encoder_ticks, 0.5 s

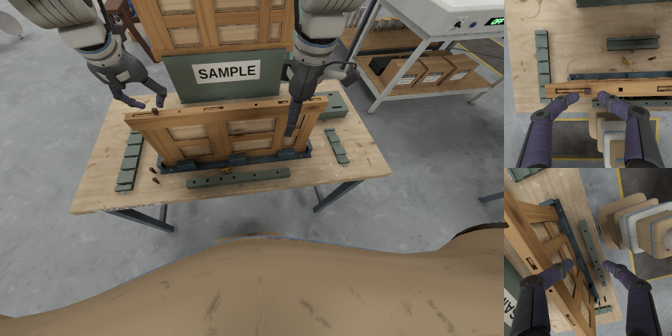R joints 130 16 -109 106 -70 32 22, 380 -136 312, 1 3 -100, -93 37 0, 45, tips 0 -31 146, 0 30 146. L joints 131 19 -121 98 -66 17 -104, 492 206 306, 28 3 -96, 1 -100 -3, 27, tips 0 23 146, 0 -21 146. Torso joints 517. Base. Camera 108 -8 609, 47 -7 -88, -13 -99 0
3530,2224,811,3253,1247,2416,2298,45,0,-31,146,0,30,146,3536,2265,668,3161,1300,2246,868,27,0,23,146,0,-21,146,517,0,0,2048

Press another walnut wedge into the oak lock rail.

3529,2224,810,3253,1247,2416,2298,45,0,-31,146,0,31,146,3558,2264,678,3160,1282,2271,866,28,0,23,146,0,-23,146,517,0,0,2048
